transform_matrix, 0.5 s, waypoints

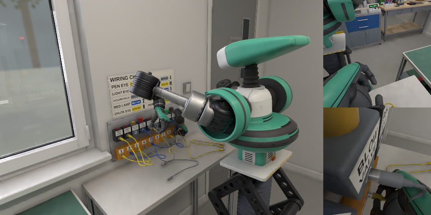R 591 -112 84, 42 22 -88, -6 -96 -27, 1, tips 17 35 106, 18 57 108, 7 45 62, -10 43 56, -22 42 51. L 373 251 279, 7 53 -84, 100 1 9, 13, tips 18 -27 106, 17 -67 107, 7 -43 74, -10 -40 66, -21 -39 59. Base. Camera -371 810 666, 74 -61 -27, -65 -76 -5
right matrix: 0.905 -0.059 0.421 0.591 -0.165 -0.962 0.218 -0.112 0.392 -0.267 -0.880 0.084; gripper: 0.001; thumb: 0.017 0.035 0.106; index: 0.018 0.057 0.108; middle: 0.007 0.045 0.062; ring: -0.010 0.043 0.056; little: -0.022 0.042 0.051
left matrix: -0.053 0.996 0.070 0.373 0.846 0.008 0.534 0.251 0.531 0.087 -0.843 0.279; gripper: 0.013; thumb: 0.018 -0.027 0.106; index: 0.017 -0.067 0.107; middle: 0.007 -0.043 0.074; ring: -0.010 -0.040 0.066; little: -0.021 -0.039 0.059
base: 0.000 0.000 0.000

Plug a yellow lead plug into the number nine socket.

right matrix: 0.907 -0.061 0.418 0.591 -0.166 -0.962 0.219 -0.112 0.388 -0.267 -0.882 0.084; gripper: 0.012; thumb: 0.018 0.028 0.108; index: 0.017 0.067 0.107; middle: 0.007 0.044 0.074; ring: -0.010 0.040 0.065; little: -0.021 0.039 0.059
left matrix: -0.053 0.996 0.070 0.373 0.846 0.008 0.534 0.251 0.531 0.088 -0.843 0.279; thumb: 0.017 -0.027 0.106; index: 0.017 -0.066 0.108; middle: 0.007 -0.044 0.073; little: -0.022 -0.040 0.059
